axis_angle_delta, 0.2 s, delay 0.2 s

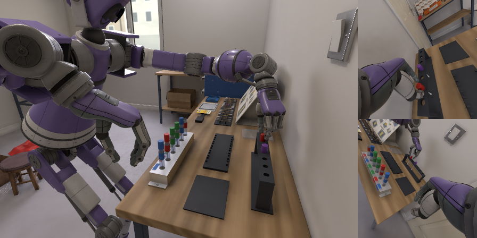R 376 -286 984, 0 0 -100, 87 50 0, 19, tips 15 30 125, 21 64 125, 4 64 125, -12 64 122. L 657 47 914, 0 0 -100, -34 94 0, 14, tips 15 -27 124, 15 -68 126, 6 -43 74, -10 -40 66. Base. Camera 588 -564 1190, -31 88 -37, 95 32 -2

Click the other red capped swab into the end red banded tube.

right position: 0.0 0.0 0.0; gripper: 1.9; thumb: 0.0 0.0 0.0; index: 0.0 0.0 0.0; middle: 0.0 0.0 0.0; ring: 0.0 0.0 0.0
left position: 0.0 -0.1 -0.5; rotation: 0.25 0.57 -0.78 0.6; thumb: 0.0 0.0 0.0; index: 0.0 0.0 0.0; middle: 0.0 0.0 0.0; ring: 0.0 0.0 0.0
